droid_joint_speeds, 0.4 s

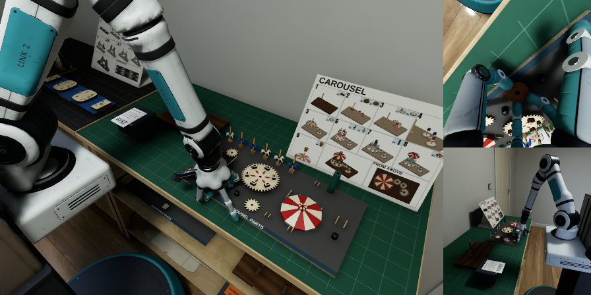R joints 43 27 134 51 15 -86, 392 -240 17, 26 3 -97, 96 -12 25, 33, tips 0 -25 132, 111 -36 131, 15 19 132, -14 20 132, -110 -36 132. Torso joints 684. Base. Camera -31 -570 644, 61 45 -65, 60 -80 1

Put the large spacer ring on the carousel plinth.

[0.00, -0.16, 0.02, -0.36, 0.09, 0.37, 0.89, 0.000, 0.002, 0.000, -0.015, 0.005, 0.013, -0.002, -0.001, -0.001, 0.000, 0.000, 0.000, 0.018, 0.006, 0.011, 0.000, 0.000, 0.000, 0.000]
